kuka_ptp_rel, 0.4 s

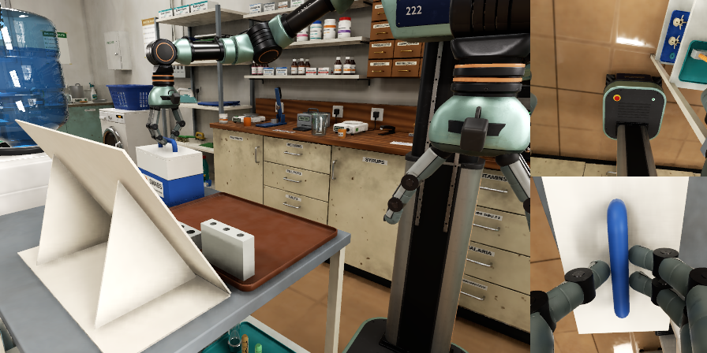R joints 10 58 65 57 -86 -10, 418 -648 1031, 1 0 -100, 98 -19 1, 14, tips 0 -15 145, 12 15 147, -12 15 147. L joints 42 -12 57 -9 -99 96, 618 131 1038, 0 0 -100, 0 -100 0, 126, tips 0 75 145, 12 -74 147, -12 -74 147. Torso joints 915. Base. Camera 1034 164 1201, -77 -57 -28, -60 80 0

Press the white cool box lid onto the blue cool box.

R: PTP_REL {A1 0.17, A2 -0.09, A3 -0.21, A4 -0.11, A5 -0.03, A6 -0.15}
R: GRIP(39.4)
R: SET_thumb({thumb_x 0.0, thumb_y -12.5, thumb_z 0.2})
R: SET_index({index_x 0.0, index_y 11.6, index_z -0.9})
R: SET_middle({middle_x 0.0, middle_y 11.6, middle_z -0.9})
L: PTP_REL {A1 0.08, A2 -0.04, A3 -0.15, A4 -0.04, A5 0.04, A6 0.04}
